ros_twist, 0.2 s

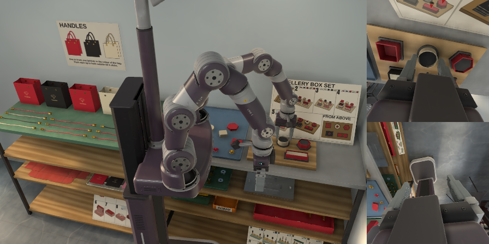R 330 -117 251, 0 0 -100, 0 -100 0, 94. L 478 383 66, 0 0 -100, 99 -15 0, 54. Base. Camera 245 -1033 1122, -15 81 -57, 99 15 -6

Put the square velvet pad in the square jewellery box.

right_twist: {linear: {x: 0.000, y: 0.000, z: 0.000}, angular: {x: 0.00, y: 0.00, z: 0.00}}
right_gripper: {position: 0.094}
left_twist: {linear: {x: -0.024, y: 0.006, z: 0.060}, angular: {x: -0.01, y: 0.01, z: 0.02}}
left_gripper: {position: 0.054}
cmd_vel: {linear: {x: 0.000, y: 0.000}, angular: {z: 0.00}}
